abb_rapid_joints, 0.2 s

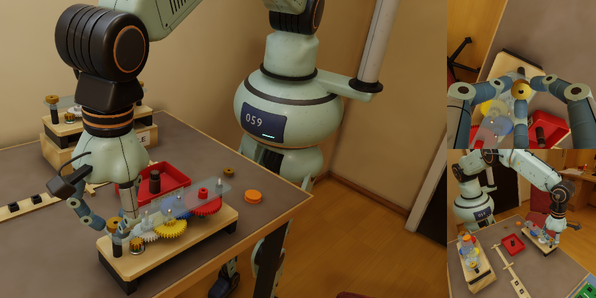R joints -8 60 50 -1 65 111, 661 99 108, 0 -1 -100, -21 -98 1, 26, tips 0 -21 146, 18 11 146, -19 10 145. Torso joints 305. Base. Camera 902 434 452, -73 -49 -48, -60 80 10
MoveAbsJ [-8.5,59.7,50.2,-1.3,64.7,111.2], vmax, fine, tool0;
g_MoveTo 26.1;
Set_thumb [0.0,-21.2,145.7];
Set_index [17.7,10.7,145.9];
Set_middle [-18.9,9.9,145.5];
Set_torso [304.5];
Set_base [0.0,0.0,0.0];

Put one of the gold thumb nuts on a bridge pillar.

MoveAbsJ [-8.5,59.6,50.5,-1.4,64.4,82.7], vmax, fine, tool0;
g_MoveTo 28.3;
Set_thumb [0.0,-21.4,145.6];
Set_index [18.9,11.0,145.9];
Set_middle [-19.7,10.7,145.5];
Set_base [0.0,0.1,0.0];
